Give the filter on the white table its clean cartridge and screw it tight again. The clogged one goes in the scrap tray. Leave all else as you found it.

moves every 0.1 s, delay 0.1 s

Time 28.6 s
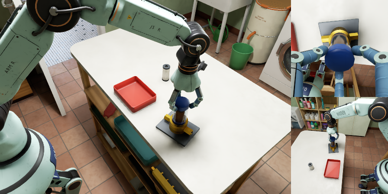C545 R532641383500600500534500406050t500468646i528517646m470517646e452547368

R500499500500440500500
R500498500501440501500i466478479
R500498500501440501500
R500498500501440500500
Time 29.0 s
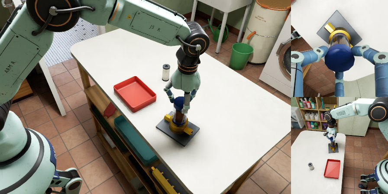C545 R531641383500600500594500467049t500468646i527517646m471516646e452547368

R500497500501440500500
R501497500500441500500
R501497500500440500500
R500497500501440501500
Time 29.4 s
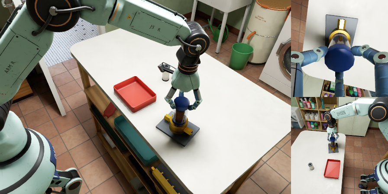C545 R531641383500600500585500553049t500468646i528516646m471516646e452547368

R501497500501440501500
R501497500501440500500
R500496500500440500500
R500496501500441500500
